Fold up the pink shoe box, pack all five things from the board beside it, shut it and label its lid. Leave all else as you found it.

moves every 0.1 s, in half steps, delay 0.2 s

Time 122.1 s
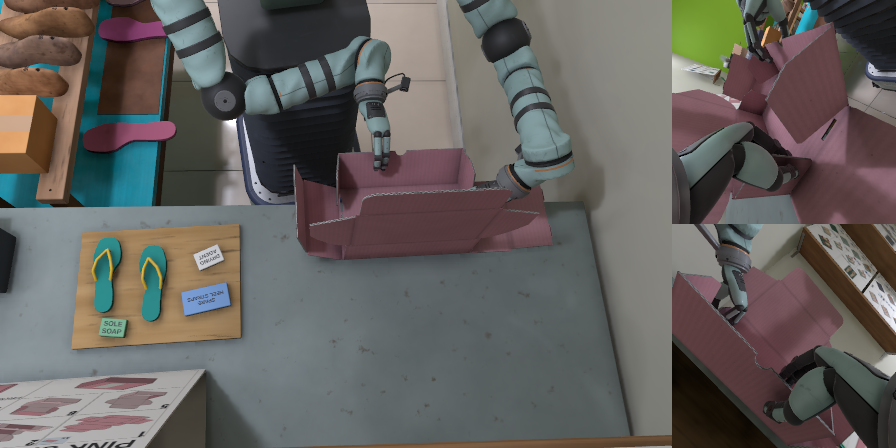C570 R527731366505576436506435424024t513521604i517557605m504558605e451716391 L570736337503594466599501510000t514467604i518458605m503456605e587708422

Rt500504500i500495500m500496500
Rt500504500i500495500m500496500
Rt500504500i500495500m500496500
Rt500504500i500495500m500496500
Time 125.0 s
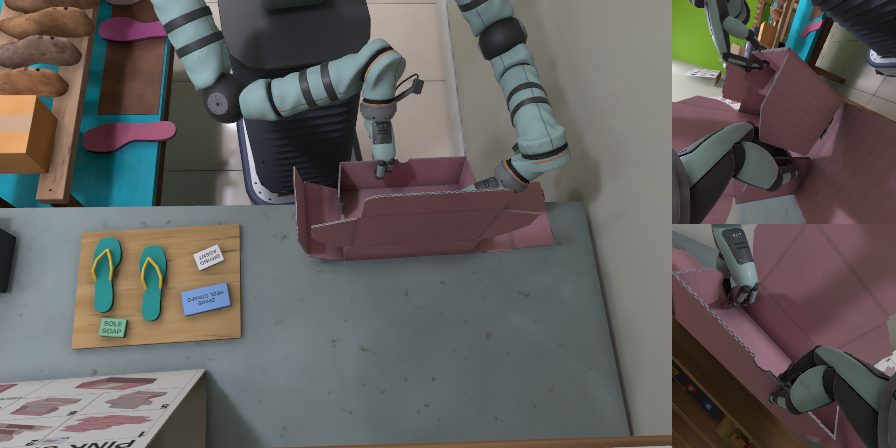C570 R527729360500600497507497400000t513533604i518542605m504543604e454708385 L570736337504590456599500510000t514467604i517457605m502456605e587712427

R498500483537500502500e498452464 L499500501482500498500
R498502489523500501500e498468477 L499500501479500497500
R497502497 L500500503479500497500t509473486i499519490e482528522
L499500501479500497500
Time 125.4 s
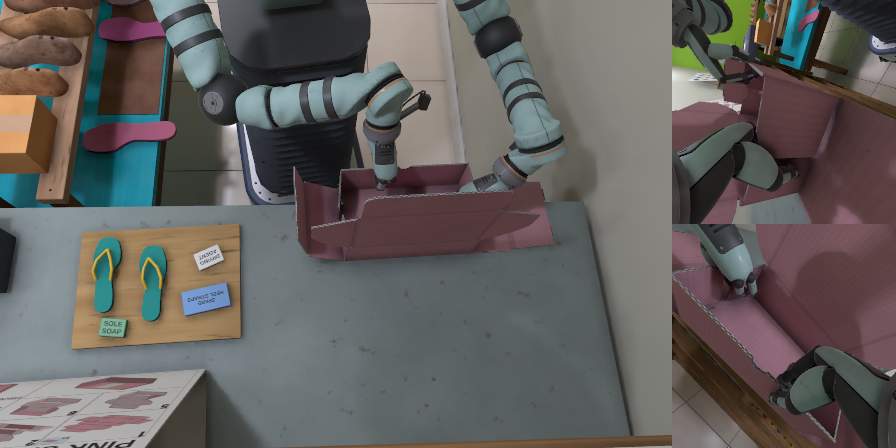C570 R528729357499598521507521402000t513532604i518542605m504543604e455701380 L570736337505585447599500510000t514467604i517457605m502456605e586715429

L499500501479500497500
L499500501479500497500
L499500501480498499500
L499500501486498499500t507474486m502509495
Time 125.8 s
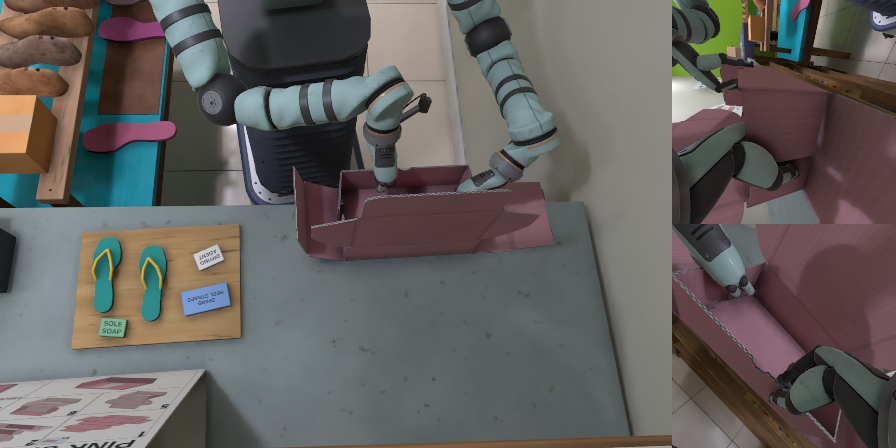C570 R528729357499598522507522403000t513533604i518542605m504543604e454700379 L570736337507574433600500510000t514466604i517457605m502456605e582721435

hold
R499500501501500501500
Rt504528485m500494497
hold
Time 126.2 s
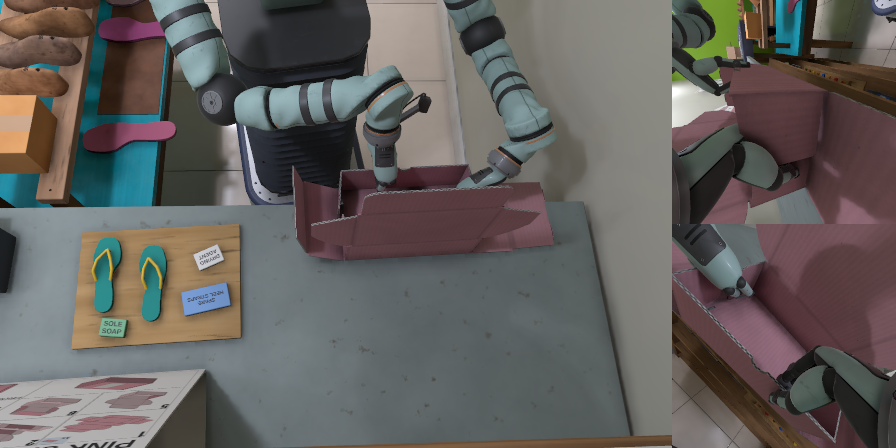C570 R528729357499597522507522403000t513532604i518542605m504543604e455700379 L570736337507571430599500510000t515466604i517457605m504456605e581723437

Rt503522490i498486493m500495498
Rt501508497i499495498m500498499
Rt500499500i500501500m500501500
Rt500499500
Rt500499500i500502500m500502500
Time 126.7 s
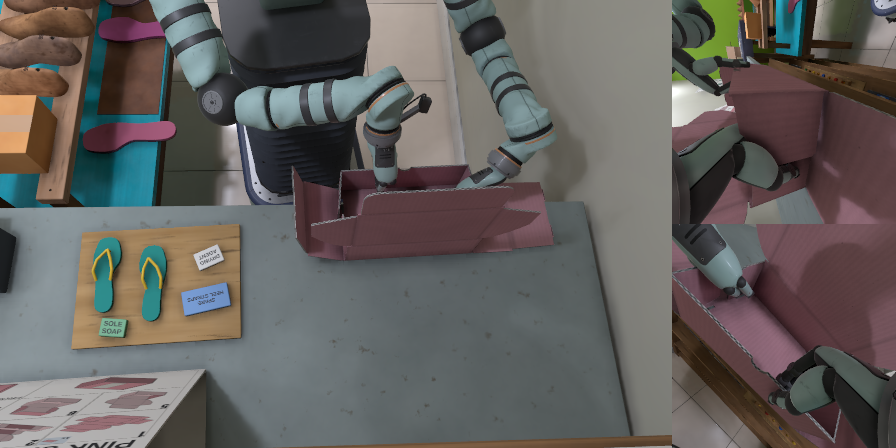C570 R528729357498597522507522403000t513531604i518543605m504543604e455700379 L570736337507571430599500510000t515466604i517457605m505456605e581723437

Rt500499500i500503500m500503500
Rt500495500i500508500m500507501
Rt500490500i500515500m500512501 Lt506474486m500510494
Rt500486500i500517500m500515501
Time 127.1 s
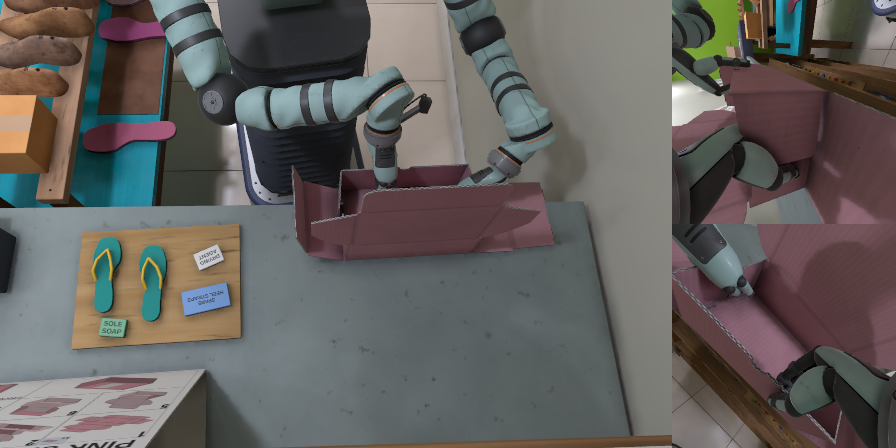C570 R528729358498597523507523403006t513529605i518547605m504547604e455700379 L570736337507571430599500510000t515466604i517457605m505456605e581723437

Rt500483500i500518500m500518501
Rt500482500i500517500m499515501
Rt500481500i500518500m499517500 Lm497511493
Rt500484500i500518500m500520500
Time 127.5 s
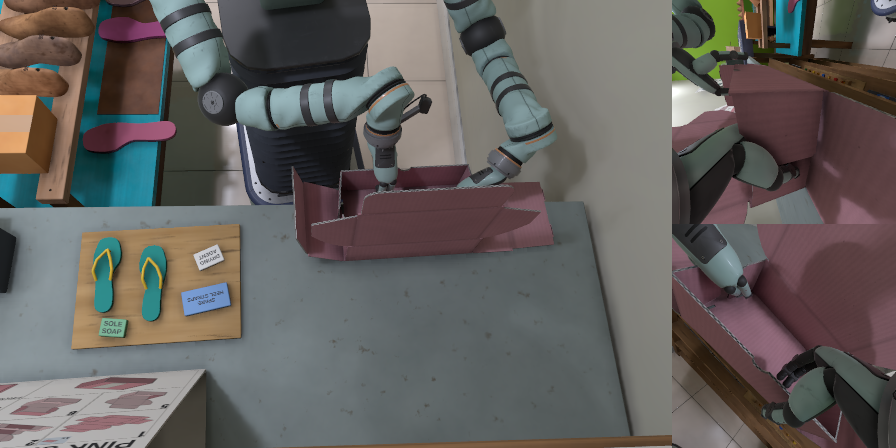C570 R528729357498597523507523403039t513514605i518565605m504564606e455700379 L570736337507571430599500510000t515466604i517457605m507456605e581723437

Rt500484498i499513499m500519499
Rt500490498i499508499 Lm501509495
Ri500503499 Lm502508496
hold
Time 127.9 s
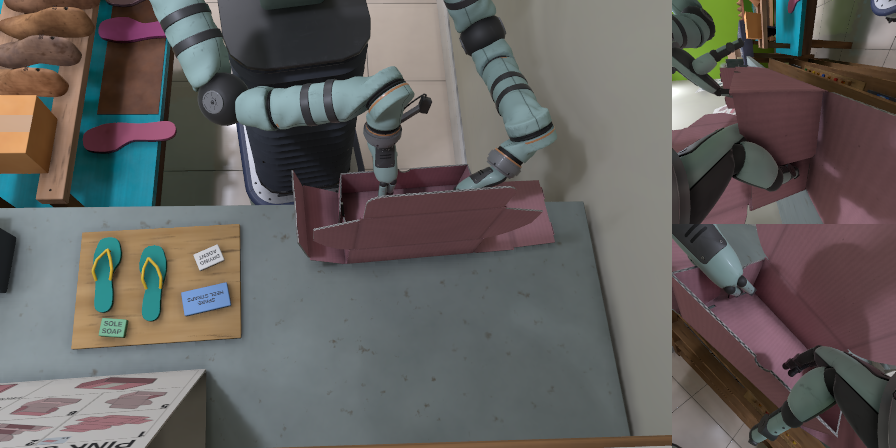C570 R528729358498597523507523403081t513492604i517586605m504588605e455700379 L570736337507571430599500510000t514466604i517457605m503457605e581723437

Lm500509495
hold
Lt505474486m499510494
R496494501499500499500
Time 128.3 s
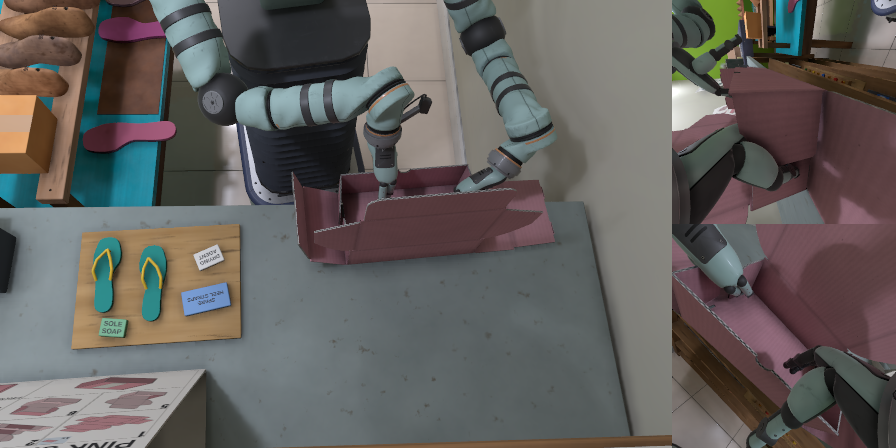C570 R528729357498597523507523403081t513490603i518588605m504590605e455700379 L570736337507571430599500511000t515466604i517457605m506457605e581723437

R494472500492500500500e492476483 Lm497511493
R493448498486500499500e488448465
R492436500482500498500e484434458
R484434501480496496500e479444465 Lm498510494
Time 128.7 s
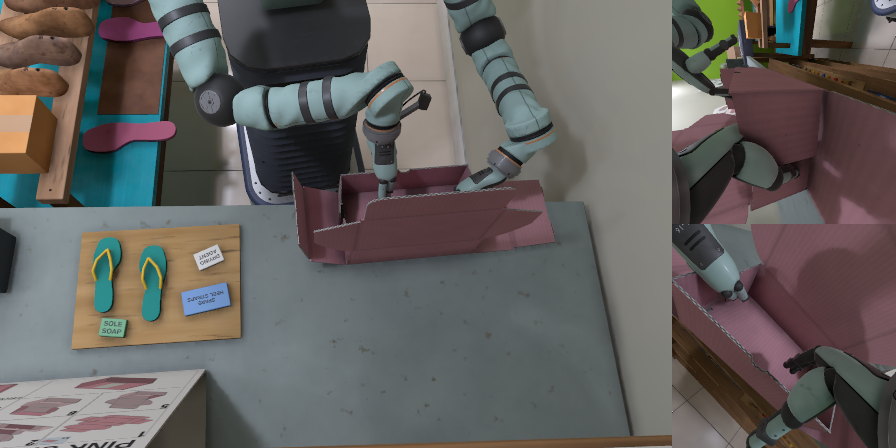C570 R527724357499599517507517402081t513490603i518588605m504590605e453695376 L570736337507571430599500511000t515466604i517457605m506457605e581723437

R459436505478490493500
R433440512474482489500
R414446515471478486500
R404450513471474486500 Lm497511493
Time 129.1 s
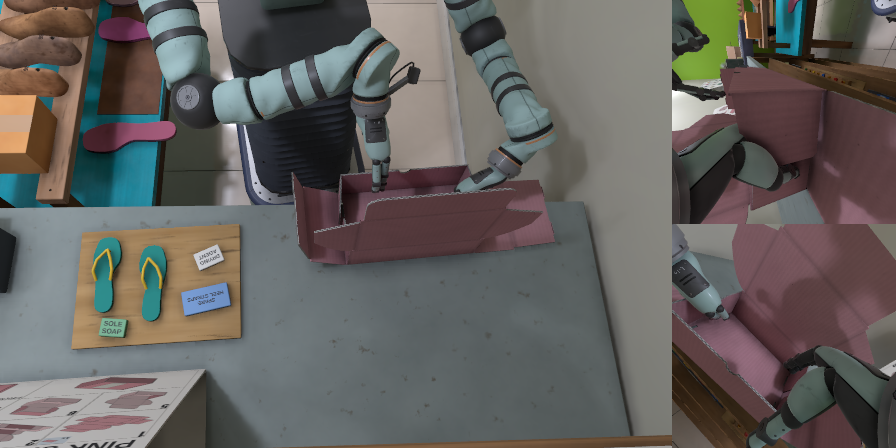C570 R519711357505600499515498401081t513490603i518588605m504590605e442687368 L570736337507571430599500510000t515467604i517457605m507457604e581723437

R401466506475470484500
R397484498480470483500
R396500491483470483500 Lm499509494
R401514489485474486500
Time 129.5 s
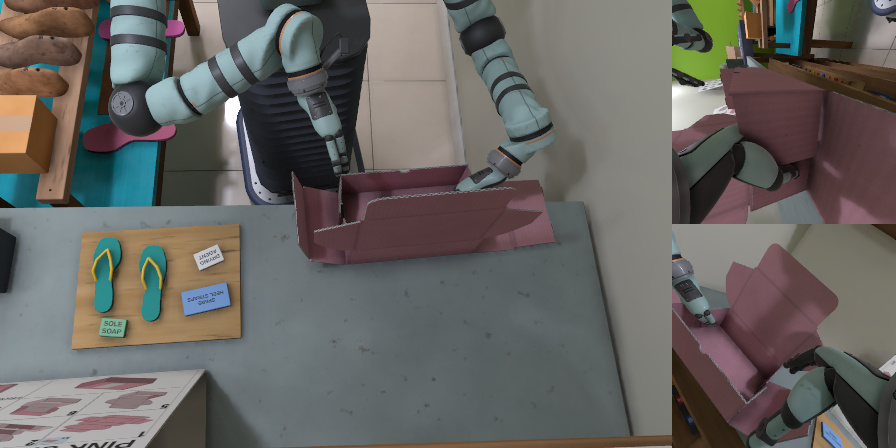C570 R498703358520596482534476409081t513490603i518588605m504590605e413692369 L570736337507571430599500510000t514467604i517457605m505457604e581723437

R421536501483490493500
R441558512483510499500
R456572520484526503500 Lm498511494
R465572523487532506500
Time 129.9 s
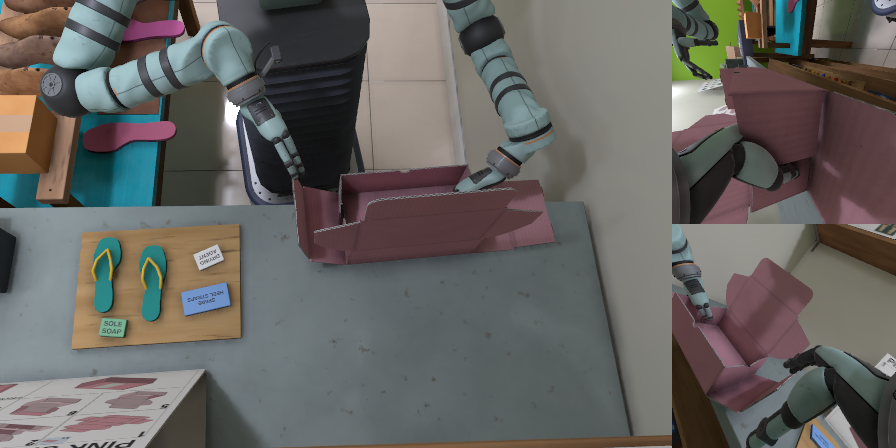C570 R482709357528592474540464416081t513490603i518588605m503590605e390696379 L570736337507571430599500511000t515467604i517457605m506457604e581723437

R481544517493522504500
Lm500508496
R500502500499502501500 Li499519490m501507496
hold
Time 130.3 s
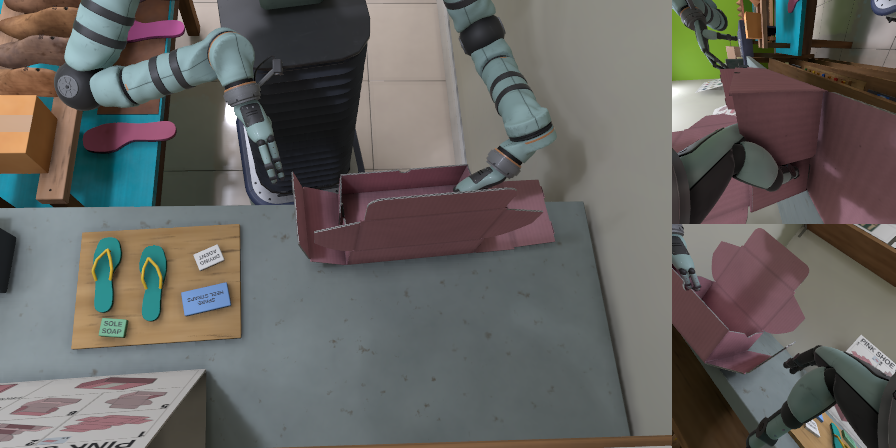C570 R475721360521591463527458413081t513489603i518588605m503590605e388709390 L570736337507571429599500510000t514467604i517457605m503457605e581723437

hold
hold
R499496501
Re502514511
R501498501e515550543
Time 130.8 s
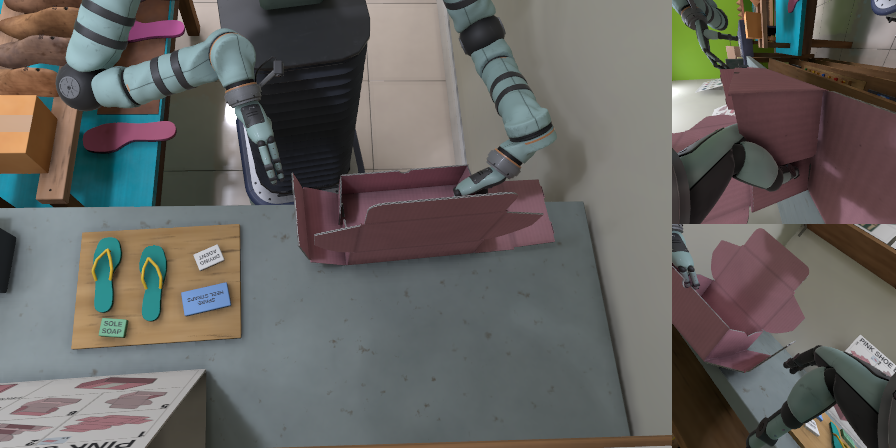C570 R475721360520590463526458413081t513489603i518588605m503590605e388710391 L570736337507571430599500511000t514466604i517457605m504457605e581723437

Re529576568
Re539580580
Re549576585
Re559568587
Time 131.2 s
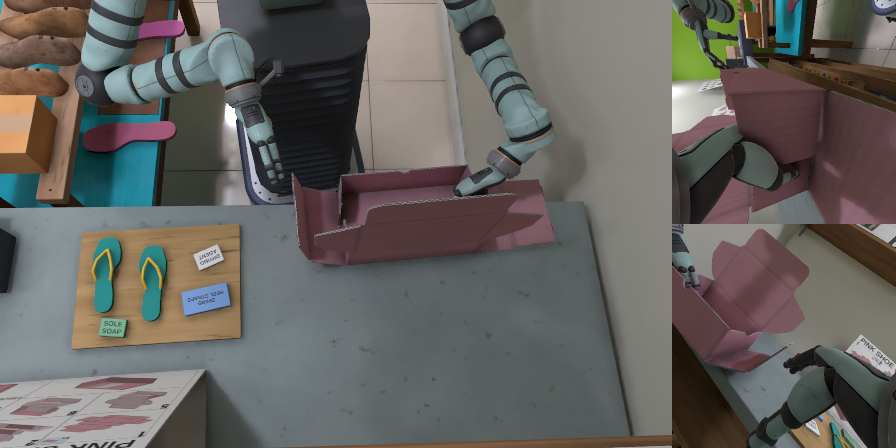C570 R476721360520591463527459413081t513489603i518588605m503590605e391719399 L570736337507571430599500511000t514466604i517457605m504457605e581723437

Re567558587
Re553538563 Lt504474487m500508495
hold
R499498501
